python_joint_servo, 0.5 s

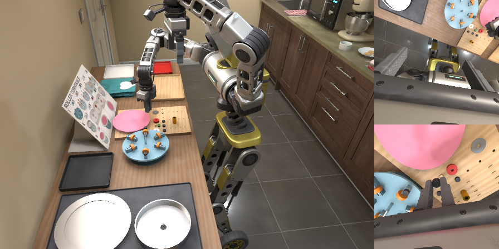R joints 103 46 -109 117 -86 78 -72, 383 -169 124, -1 0 -100, -62 -78 1, 15. L joints 167 24 -122 76 -27 115 -134, 307 151 548, 0 0 -100, 0 -100 0, 110. Torso joints 445. Base. Camera 506 1025 921, -21 -77 -60, -96 26 0
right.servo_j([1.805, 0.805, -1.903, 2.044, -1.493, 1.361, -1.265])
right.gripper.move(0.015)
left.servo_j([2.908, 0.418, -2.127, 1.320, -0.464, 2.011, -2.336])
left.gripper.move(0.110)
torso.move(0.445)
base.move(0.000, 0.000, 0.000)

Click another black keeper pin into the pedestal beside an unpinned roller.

right.servo_j([1.751, 0.451, -1.855, 1.618, -1.414, 1.362, -1.341])
right.gripper.move(0.000)
left.servo_j([2.908, 0.415, -2.126, 1.309, -0.463, 2.018, -2.338])
torso.move(0.443)
